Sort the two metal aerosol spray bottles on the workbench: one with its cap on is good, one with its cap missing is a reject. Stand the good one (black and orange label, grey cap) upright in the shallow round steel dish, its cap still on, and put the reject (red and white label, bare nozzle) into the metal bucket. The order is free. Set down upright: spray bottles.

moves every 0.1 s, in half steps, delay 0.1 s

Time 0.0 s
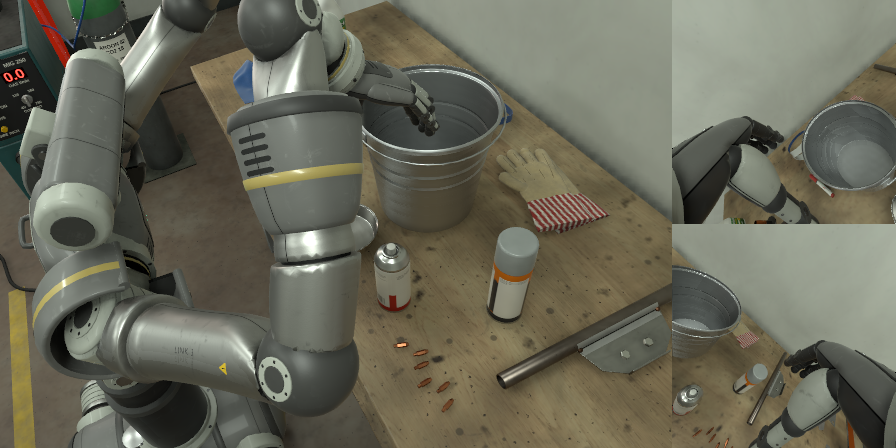C547 R501601378501600500591499541080t513490603i518589604m503589605r489590602l476588586e479615314 L486595472500600500408500460081t513510603i518411604m503411605r489410602l476412586e420609493

hold
L502502497
L511508486503506499500
L527518467506516499500e507500493
L545532446510524499500e510496487
L557546422513532498500e518498483
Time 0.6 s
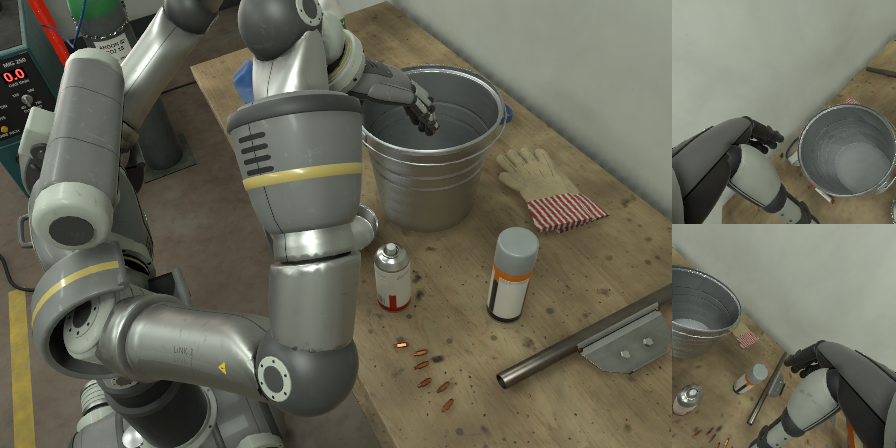C547 R501601378501600500591499541080t513490603i518589604m503589605r489590602l476588586e479615314 L490598467501600503406502467081t513510603i518411604m503411605r489410602l476412586e421609492

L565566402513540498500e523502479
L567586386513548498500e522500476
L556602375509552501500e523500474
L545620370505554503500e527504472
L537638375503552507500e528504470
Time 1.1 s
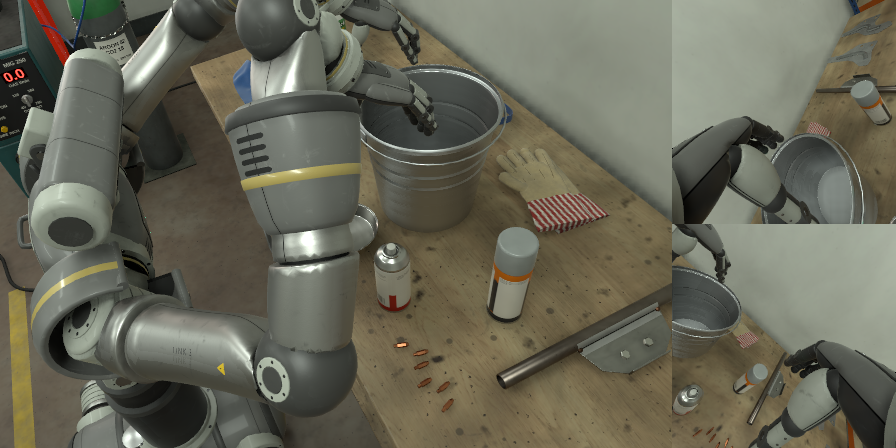C547 R501600377501600500591499541080t513490603i518589604m503589605r489590602l476588586e479615314 L505620438504599513400503509081t513510603i518411604m503410605r489410602l476412586e426609485

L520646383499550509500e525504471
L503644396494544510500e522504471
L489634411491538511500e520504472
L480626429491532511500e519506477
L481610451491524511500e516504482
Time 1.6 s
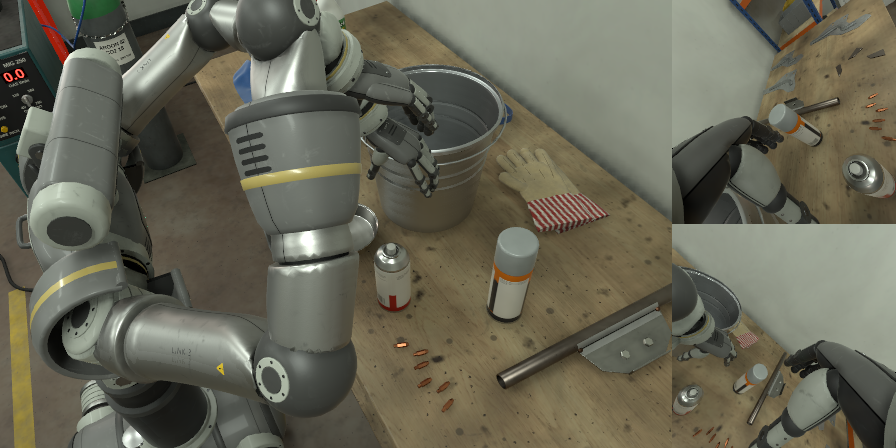C547 R501600378501600500591499541080t513490603i518589604m503589605r489590602l476588586e479614314 L506657410500600509413495548081t513510603i518411604m503410605r489410602l476412586e433610477

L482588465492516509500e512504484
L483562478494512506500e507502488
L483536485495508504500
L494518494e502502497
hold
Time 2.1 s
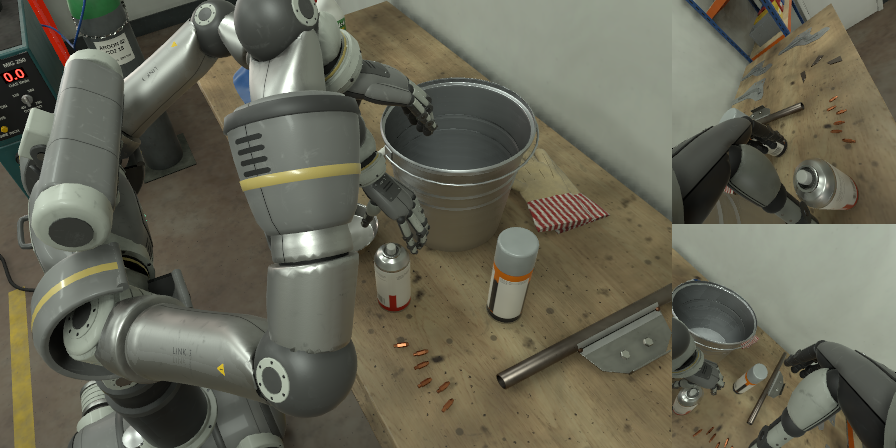C547 R501600377501600500591499541080t513490603i518589604m503589605r489590602l476588586e479615314 L501676402494600504420493559081t513510603i518411604m503410605r489410602l476412586e436611473

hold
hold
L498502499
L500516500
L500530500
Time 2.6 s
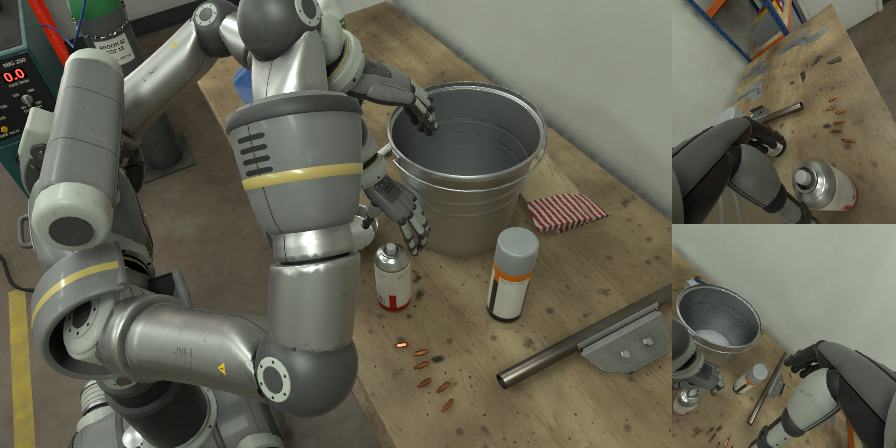C547 R501601378501600500591499541080t513490603i518589604m503589605r489590602l476588586e479615314 L502677402494600504420493559081t513510603i518411604m503410605r489410602l476412586e436611472

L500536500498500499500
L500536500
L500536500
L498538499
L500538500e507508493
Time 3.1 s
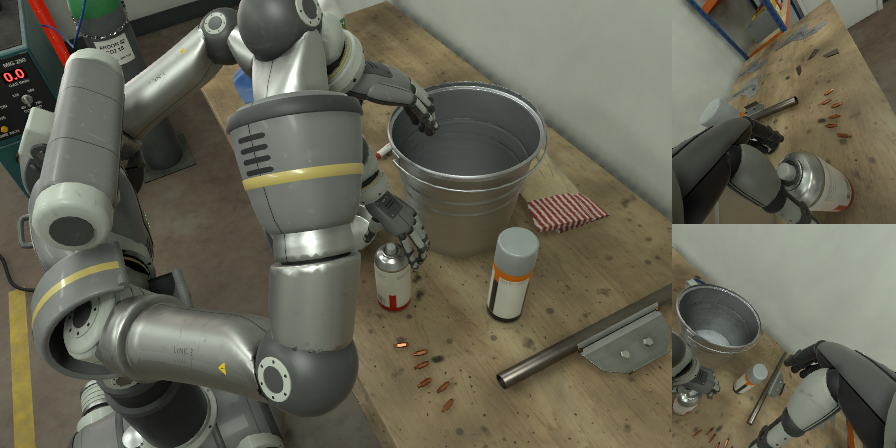C547 R501601378501600500591499541080t513490603i518589604m503589605r489590602l476588586e479615314 L502686402494600503420494559081t513510603i518411604m503410605r489410602l476412586e438615472

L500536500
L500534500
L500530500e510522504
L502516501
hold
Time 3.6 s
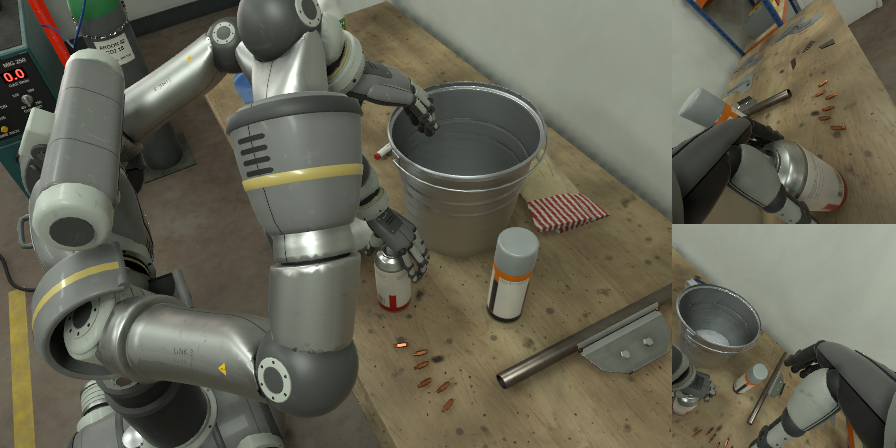C547 R501601378501600500591499541080t513490603i518589604m503589605r489590602l476588586e479615314 L501695402494600503420493559081t513510603i518411604m503410605r489410602l476412586e440619471

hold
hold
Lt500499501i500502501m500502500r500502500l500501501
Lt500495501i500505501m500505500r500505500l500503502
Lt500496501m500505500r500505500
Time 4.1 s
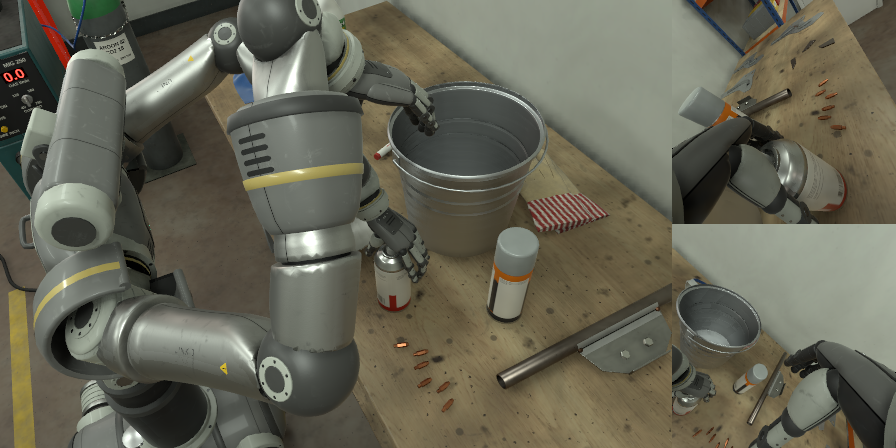C547 R501601378501600500591499541080t513490603i518589604m503589605r489590602l476588586e479615314 L502695402494600503420494559081t513509604i518412605m503412605r490411602l476413586e440619472

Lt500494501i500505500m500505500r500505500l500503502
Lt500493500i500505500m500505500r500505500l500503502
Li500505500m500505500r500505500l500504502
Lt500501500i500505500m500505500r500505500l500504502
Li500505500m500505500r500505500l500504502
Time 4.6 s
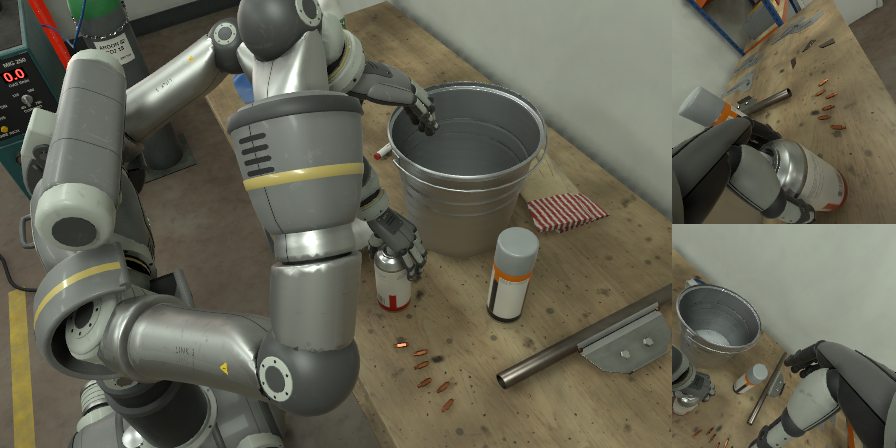C547 R501601378501600500591499541080t513490603i518589604m503589605r489590602l476588586e479615314 L502695402494600503420494559068t513501604i518421605m503420605r490420602l477419589e440619472

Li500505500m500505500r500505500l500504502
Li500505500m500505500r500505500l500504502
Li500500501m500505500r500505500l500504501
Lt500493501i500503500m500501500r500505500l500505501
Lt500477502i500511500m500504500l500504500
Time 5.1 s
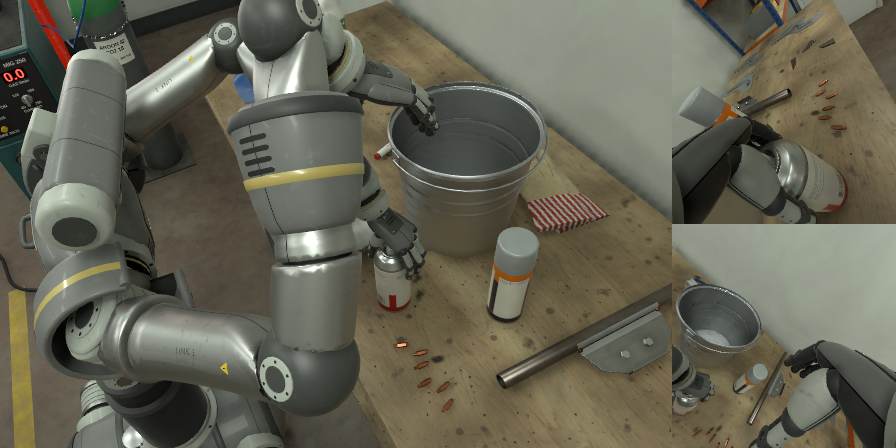C547 R501601378501600500591499541080t513490603i518589604m503589605r489590602l476588586e479615314 L502695402495600503420494559067t513505604i518424606m503425605r490427602l477426592e440619472

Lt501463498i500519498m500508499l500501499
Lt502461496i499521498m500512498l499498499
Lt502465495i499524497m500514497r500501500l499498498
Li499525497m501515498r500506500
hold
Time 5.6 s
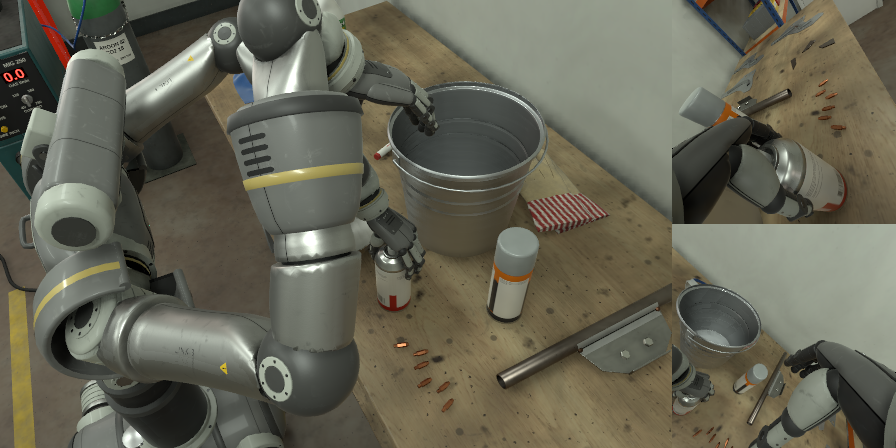C547 R501601378501600500591499541080t513490603i518589604m503589605r489590602l476588586e479615314 L502695402495600503420494559059t513496605i518425605m503424605r489429602l477431593e440619472

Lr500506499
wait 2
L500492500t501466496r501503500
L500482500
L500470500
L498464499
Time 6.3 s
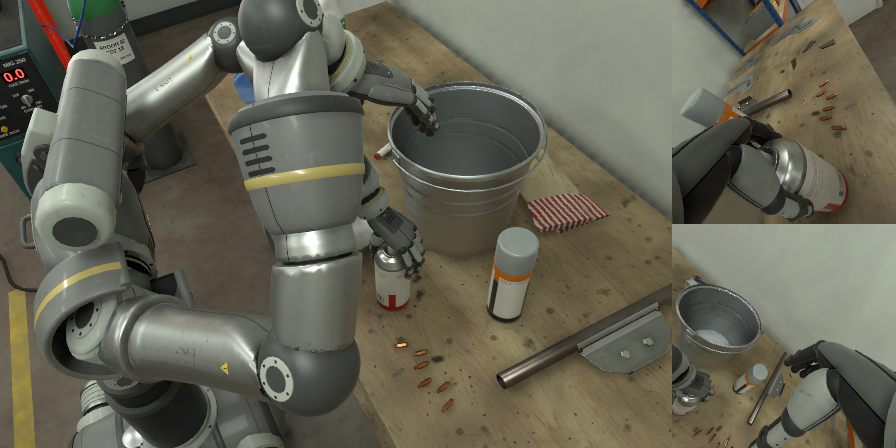C547 R502601378501600500591499541080t513490603i518589604m503589605r489590602l476588586e479615314 L502694402494600503420494559059t513497605i519425605m503425605r489431602l477429591e440619472

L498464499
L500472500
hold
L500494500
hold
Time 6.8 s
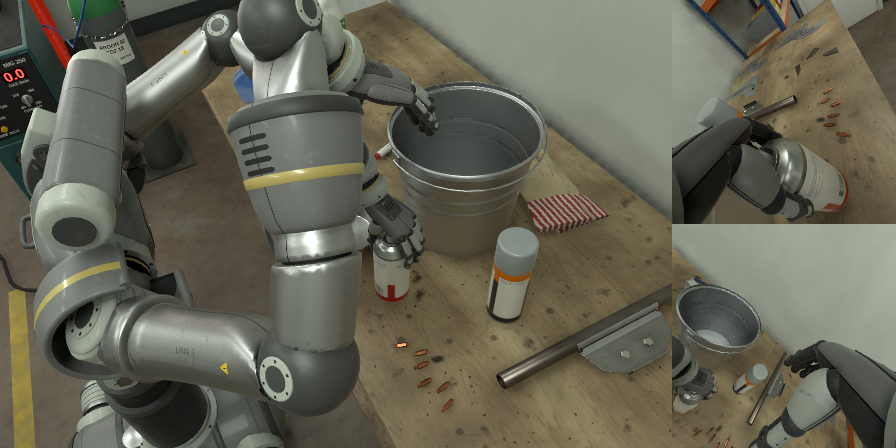C547 R501601378501600500591499541080t513490603i518589604m503589605r489590602l476588586e479615314 L501687402494600503420494559059t513497605i519425605m503425605r489431602l477429591e439616473

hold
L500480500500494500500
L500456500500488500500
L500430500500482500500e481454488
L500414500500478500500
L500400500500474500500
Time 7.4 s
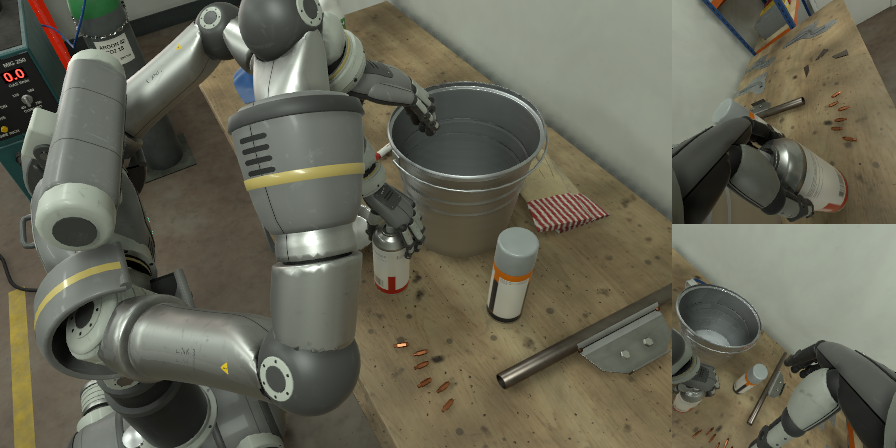C547 R501601378501600500591499541080t513490603i518589604m503589605r489590602l476588586e479615314 L502678402494600503415493552059t513497605i519425605m503425605r489431602l477429591e436611472

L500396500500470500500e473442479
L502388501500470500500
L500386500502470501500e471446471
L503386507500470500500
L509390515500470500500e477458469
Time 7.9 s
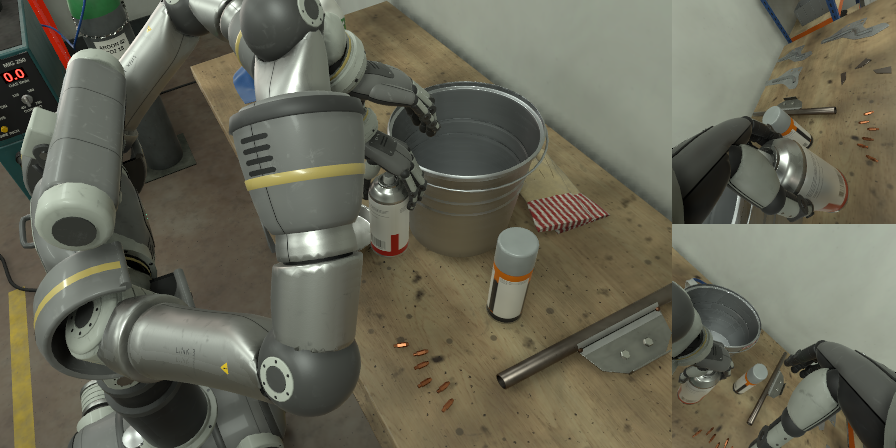C547 R502601378501600500591499541080t513490603i518589604m503589605r489590602l476588586e479615314 L502650403493600501404493528059t513497605i519425605m503425605r489431602l477429591e429596466

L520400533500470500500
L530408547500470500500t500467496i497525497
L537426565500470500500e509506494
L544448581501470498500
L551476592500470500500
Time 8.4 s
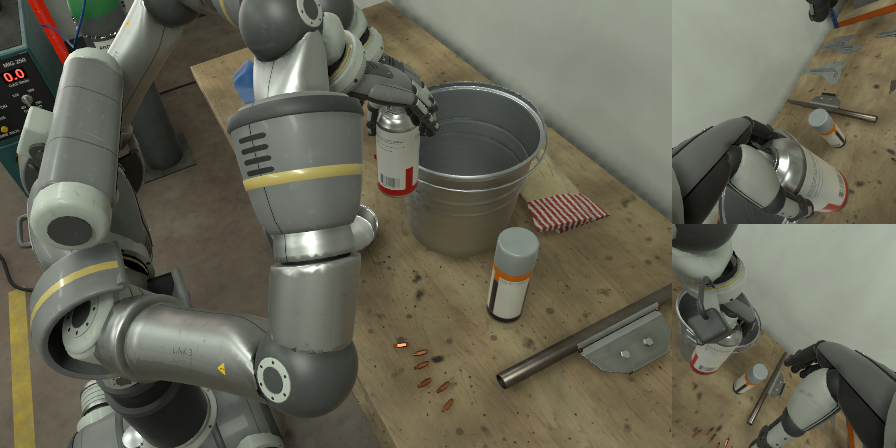C547 R501601378501600500591499541080t513490603i518589604m503589605r489590602l476588586e479615314 L508624412494600499400494500059t513497605i518425605m503425605r489431602l477429591e426590461

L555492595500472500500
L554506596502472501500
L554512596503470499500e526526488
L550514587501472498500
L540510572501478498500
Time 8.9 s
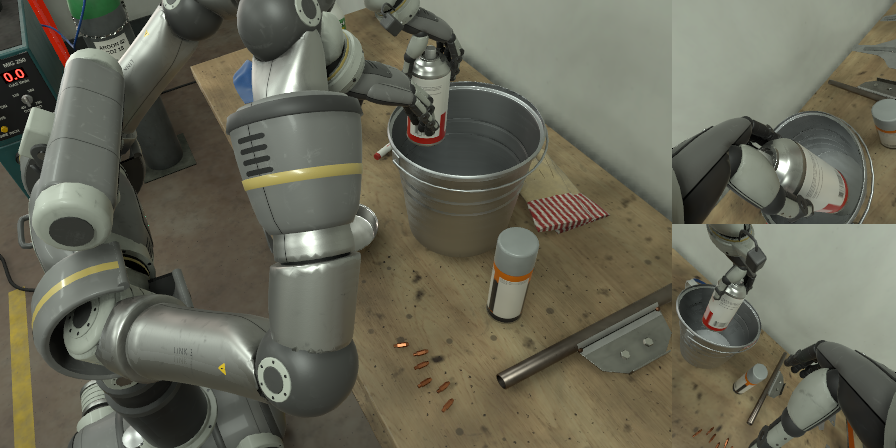C547 R501601378501600500591499541080t513490603i518589604m503589605r489590602l476588586e479615314 L524622438493600498404493472059t513497605i517425605m503425605r489431602l477429591e432596460

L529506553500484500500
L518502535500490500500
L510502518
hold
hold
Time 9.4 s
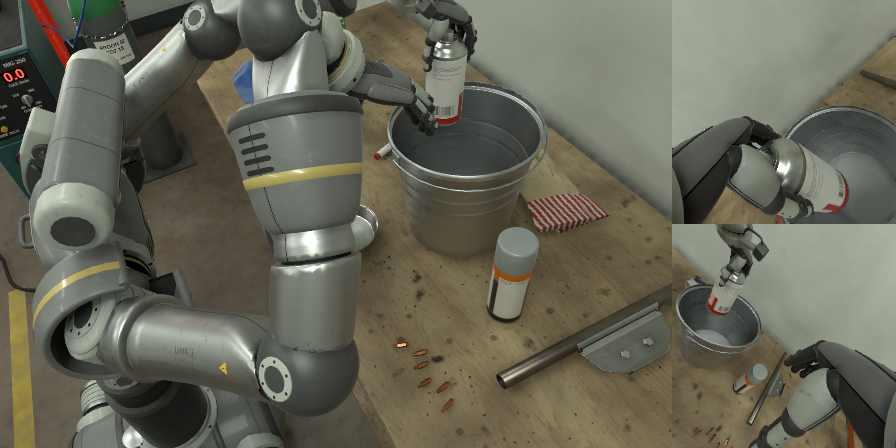C547 R501601378501600500591499541080t513490603i518589604m503589605r489590602l476588586e479615314 L531624451494600496409493460059t513497605i517425605m503425605r489431602l477429591e438603456

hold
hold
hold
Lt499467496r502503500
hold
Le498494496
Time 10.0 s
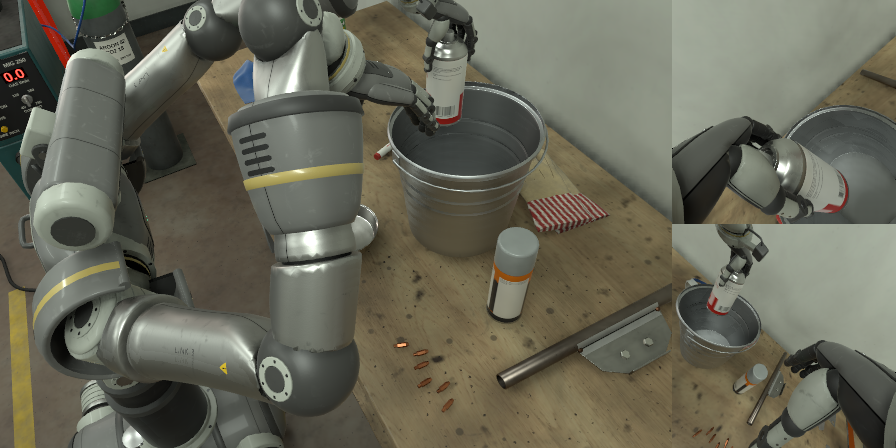C547 R501601378501600500591499541080t513490603i518589604m503589605r489590602l476588586e479615314 L531625451494600497409493460059t513497605i517425605m503425605r489431602l477429591e438603456

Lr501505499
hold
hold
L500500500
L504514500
